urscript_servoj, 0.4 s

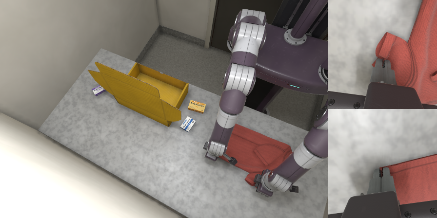R joints -10 62 19 71 1 35 98, 492 -111 14, -12 -1 -99, -99 -1 12, 5. L joints -7 75 -7 83 0 28 -82, 535 129 15, 1 0 -100, -100 -1 -1, 2. Torso joints 809. Base. Camera 761 -132 1047, -32 -26 -91, -47 88 -8
servoj([-0.1740, 1.0856, 0.3232, 1.2306, 0.0200, 0.6175, 1.7162]) # right
rq_move(242) # right
servoj([-0.1255, 1.3167, -0.1294, 1.4486, 0.0030, 0.4971, -1.4377]) # left
rq_move(248) # left
set_torso([0.809])
set_base([0.000, 0.000, 0.0000])

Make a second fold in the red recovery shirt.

servoj([-0.1743, 1.0835, 0.3302, 1.2391, 0.0214, 0.6089, 1.7154]) # right
rq_move(237) # right
servoj([-0.1262, 1.3129, -0.1243, 1.4590, 0.0036, 0.4898, -1.4378]) # left
rq_move(241) # left
set_base([0.000, 0.000, -0.0002])
